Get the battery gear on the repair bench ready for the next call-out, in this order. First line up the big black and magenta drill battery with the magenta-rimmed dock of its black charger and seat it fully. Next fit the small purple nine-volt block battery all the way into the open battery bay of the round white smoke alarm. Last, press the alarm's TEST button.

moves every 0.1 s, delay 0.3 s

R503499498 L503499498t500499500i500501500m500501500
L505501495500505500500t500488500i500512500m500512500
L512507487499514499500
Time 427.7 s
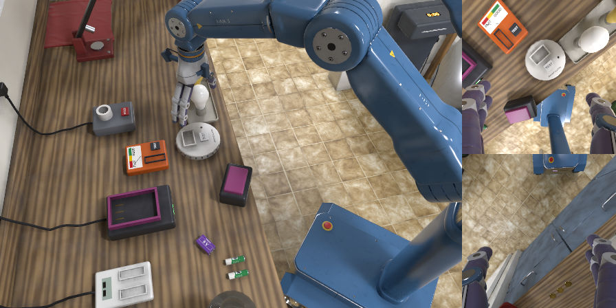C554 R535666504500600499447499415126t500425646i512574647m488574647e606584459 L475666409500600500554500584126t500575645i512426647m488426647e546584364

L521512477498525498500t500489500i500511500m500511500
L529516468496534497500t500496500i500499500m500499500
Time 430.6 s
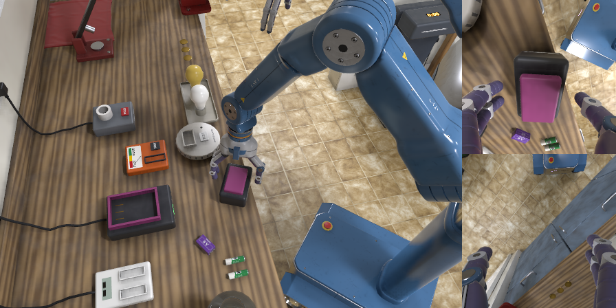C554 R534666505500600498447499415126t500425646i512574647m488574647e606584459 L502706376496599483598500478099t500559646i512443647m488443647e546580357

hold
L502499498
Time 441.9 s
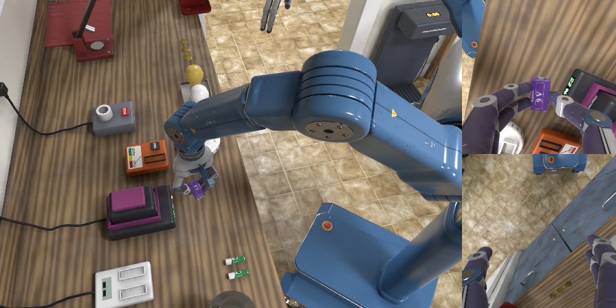C554 R534666505500600499447499415126t500425646i512574647m488574647e606584459 L475693366500600499413499451021t500520645i512483647m488482646e536585336

L492498549501509500500
L493498549502508501500
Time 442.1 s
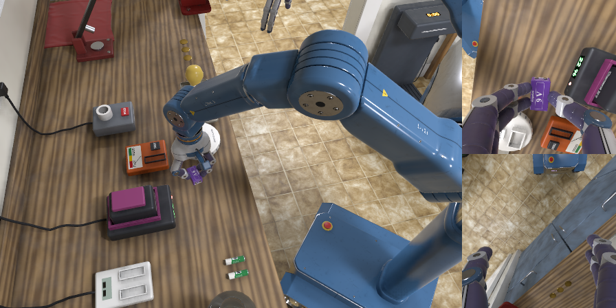C554 R534666505500600499447499415126t500425646i512574647m488574647e606584459 L473693376500600499410500457021t500520645i512483647m488482646e536587346

L496500546501508500500
L501505541500508498500
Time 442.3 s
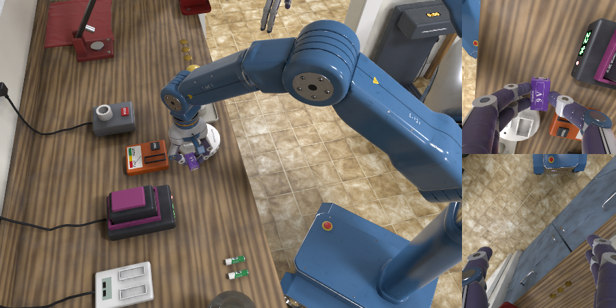C554 R534666505500600499447499415126t500425646i512574647m488574647e606584459 L470693387501600498407500463021t500520645i512483647m488482646e536591356

L504515531500507497500
L506522521499505498500
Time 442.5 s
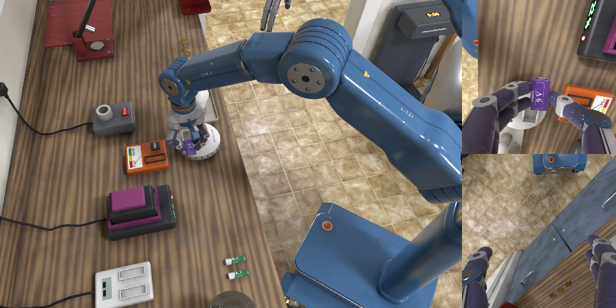C554 R534666505500600499447499415126t500425646i512574647m488574647e606584459 L468692398500600499405500469021t500520645i512483647m488482646e536597363

L510526507499503498500
L513525496
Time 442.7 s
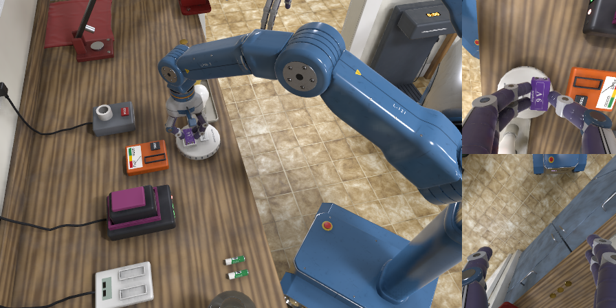C554 R534666505500600499447499415126t500425646i512574647m488574647e606584459 L468694407502600498403501474021t500520645i512483647m488482646e535605369

L515519491
hold
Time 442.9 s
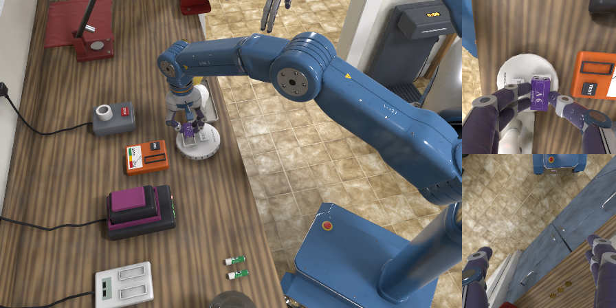C554 R534666505500600499447499415126t500425646i512574647m488574647e606584459 L466698413502600498403501478021t500520645i512483647m488482646e534611371

hold
L515509490
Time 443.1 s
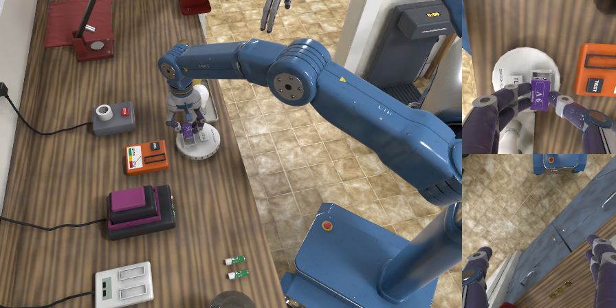C554 R534666505500600498447499415126t500425646i512574647m488574647e606584459 L466701413501600499402501478021t500520645i512483647m488482646e534612372

hold
hold
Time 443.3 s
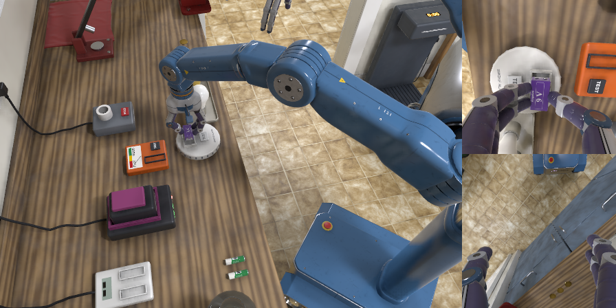C554 R534666504500600498447499415126t500425646i512574647m488574647e606584459 L466701414501600499402501478021t500520645i512483647m488482646e534612372

hold
hold
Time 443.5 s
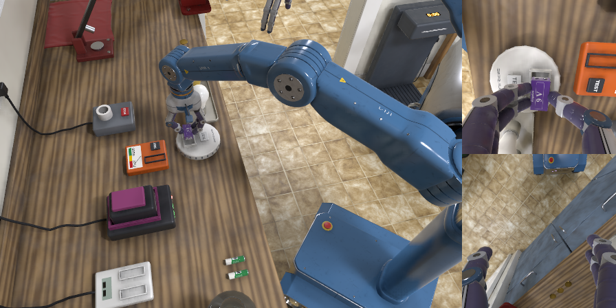C554 R534666505500600498447499415126t500425646i512574647m488574647e606584459 L465700414500600499402500478021t500520645i512483647m488482646e534612372

L519511489
hold
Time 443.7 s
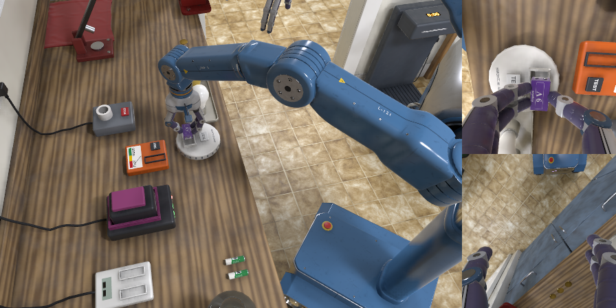C554 R534666505500600498447499415126t500425646i512574647m488574647e606584459 L465700414500600499402500478021t500520645i512483647m488482646e534612372

hold
hold
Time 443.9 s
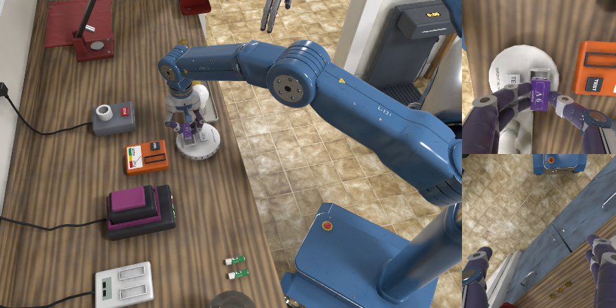C554 R534666505500600498447499415126t500425646i512574647m488574647e606584459 L465700414500600499402500478021t500520645i512483647m488482646e534612372

L518516488498499496500
L519521488
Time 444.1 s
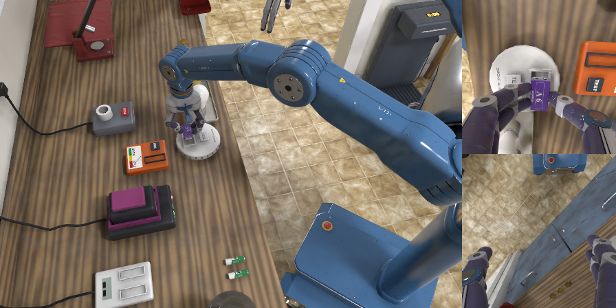C554 R534666505500600498447499415126t500425646i512574647m488574647e606584459 L465700414500600499402500478021t500520645i512483647m488482646e534612372

L518522489t500488496i500511495
L517520490
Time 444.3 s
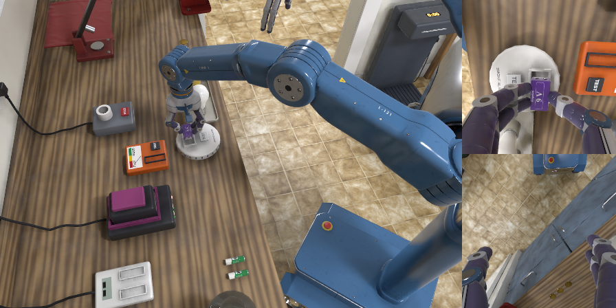C554 R534666505500600498447499415126t500425646i512574647m488574647e606584459 L465701414500600500402500478021t500520645i512483647m488482646e534612372

L517520490497499497500
L517519490
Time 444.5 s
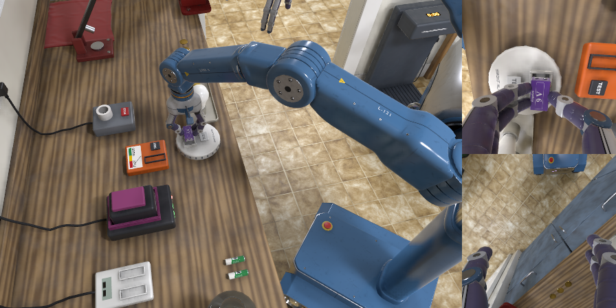C554 R534666505500600498447499415126t500425646i512574647m488574647e606584459 L466703413501600500403501477021t500520645i512483647m488482646e534613372

L518515489
L518512488498500496500
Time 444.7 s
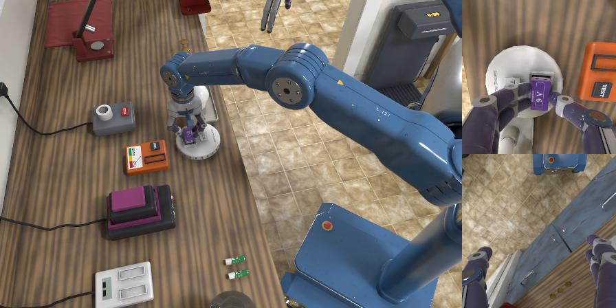C554 R534666505500600498447499415126t500425646i512574647m488574647e606584459 L466706414501600499403501477021t500521645i512483646m488482646e534615372

Li500510497m500509498
hold
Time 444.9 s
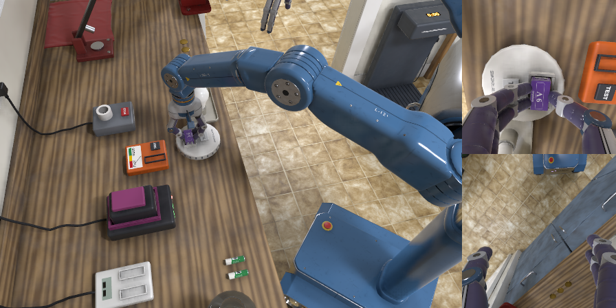C554 R534666505500600498447499415126t500425646i512574647m488574647e606584459 L466707414500600499403500477021t500521645i512483646m488483646e533615372

Lt500490497i500508498m500507498
L519511489t500497499i500503499m500503499
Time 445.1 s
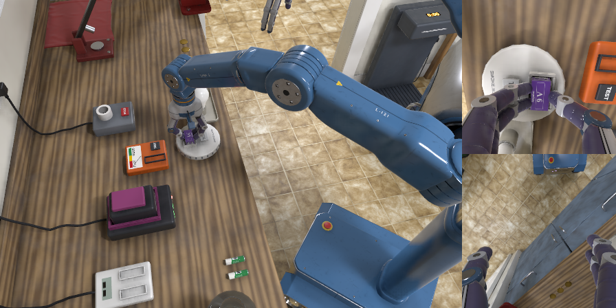C554 R535666505500600498447499415126t500425646i512574647m488574647e606584459 L466707414500600500403500477021t500521645i512483646m488483646e533615372

L519509489t500501500i500499500m500499500
L518506490t500503500i500497500m500497500
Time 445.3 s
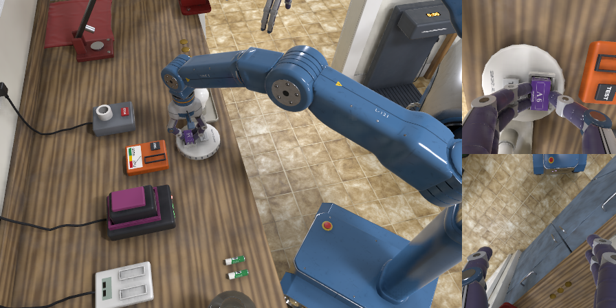C554 R535666505500600498447499415126t500425646i512574647m488574647e606584459 L466707414500600500403500477021t500521645i512483646m488483646e533615372

L517502490498500497500t500504500i500496500m500496500
L517500489
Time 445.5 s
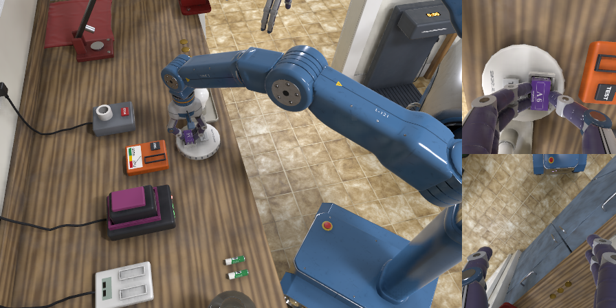C554 R534666505500600498447499415126t500425646i512574647m488574647e606584459 L466707414501600500403501477022t500522646i512483646m488483646e534615372

L517500489t500501500i500496500m500496500
L517504489
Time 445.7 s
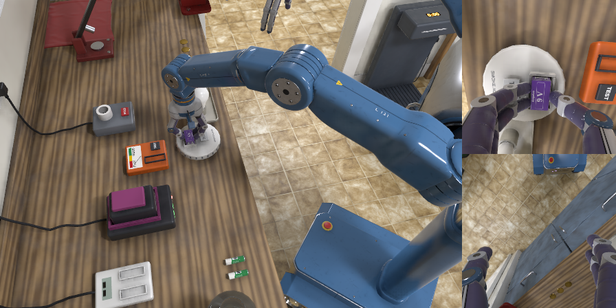C554 R534666505500600498447499415126t500425646i512574647m488574647e606584459 L466706414500600500403500477026t500524646i512481646m488481646e534613372

Li500497500
Lm500498500
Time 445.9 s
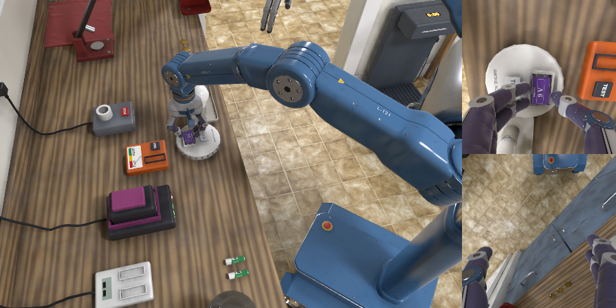C554 R534666505500600498447499415126t500425646i512574647m488574647e606584459 L466704414500600500403500477030t500526646i512479646m488479646e534612372

hold
hold
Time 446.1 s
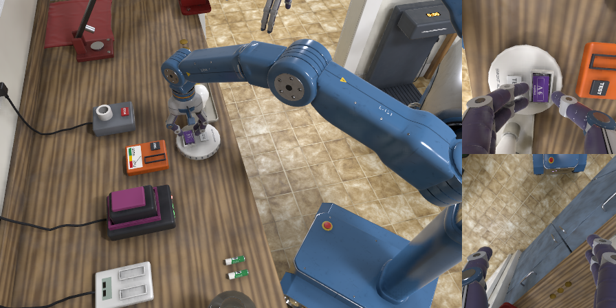C554 R534666505500600498447499415126t500425646i512574647m488574647e606584459 L466703414500600500403500477032t500526646i512477646m488477646e534611372

hold
L516509490
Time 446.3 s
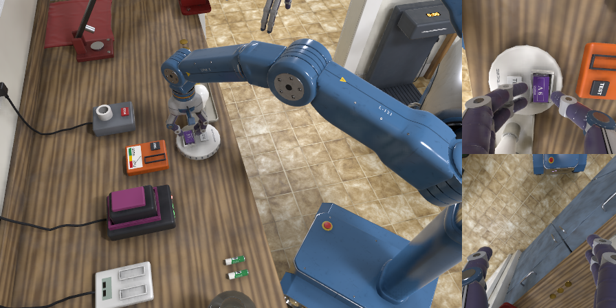C554 R534666505500600498447499415126t500425646i512574647m488574647e606584459 L466703414500600500403500477032t500525646i512476646m488476646e534612372

hold
hold
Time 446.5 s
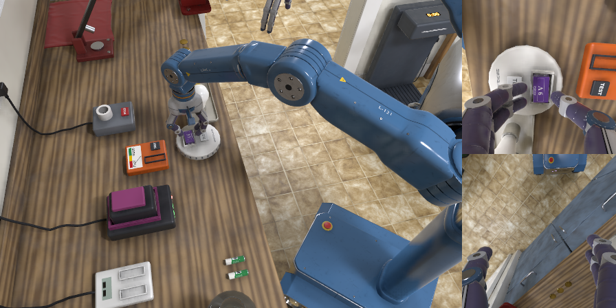C554 R534666505500600498447499415126t500425646i512574647m488574647e606584459 L466703414500600500403500477033t500525646i512476646m488475646e534612372

L515511490t500495500i500504500m500504500
L514512489
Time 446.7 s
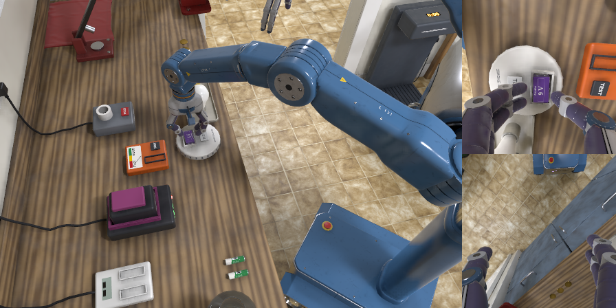C554 R534666505500600498447499415126t500425646i512574647m488574647e606584459 L466703414500600500403500477033t500525646i512476646m488475646e534612372

L515513488t500495500i500504500m500504500
L515513488497500496500t500495500i500504500m500504500
